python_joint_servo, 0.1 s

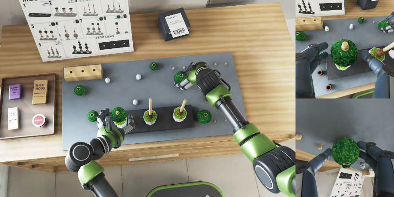R joints -19 21 57 -27 -35 -102, 670 1 41, 26 43 -87, -85 53 0, 51, tips 0 -34 145, 12 34 147, -12 34 147. L joints 33 -10 104 63 -96 26, 498 279 150, 77 -21 -60, -26 -97 0, 70, tips 0 44 146, 12 -43 147, -12 -43 147. Torso joints 716. Camera 230 193 1082, 33 -3 -94, -11 -99 -1
right.servo_j([-0.335, 0.366, 1.002, -0.468, -0.608, -1.774])
right.gripper.move(0.051)
right.move_thumb(0.000, -0.034, 0.145)
right.move_index(0.012, 0.034, 0.147)
right.move_middle(-0.012, 0.034, 0.147)
left.servo_j([0.580, -0.182, 1.813, 1.095, -1.668, 0.462])
left.gripper.move(0.070)
left.move_thumb(0.000, 0.044, 0.146)
left.move_index(0.012, -0.043, 0.147)
left.move_middle(-0.012, -0.043, 0.147)
torso.move(0.716)

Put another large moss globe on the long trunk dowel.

right.gripper.move(0.036)
right.move_thumb(0.000, -0.027, 0.144)
right.move_index(0.012, 0.027, 0.146)
right.move_middle(-0.012, 0.027, 0.146)
left.gripper.move(0.076)
left.move_thumb(0.000, 0.047, 0.145)
left.move_index(0.012, -0.046, 0.147)
left.move_middle(-0.012, -0.047, 0.147)
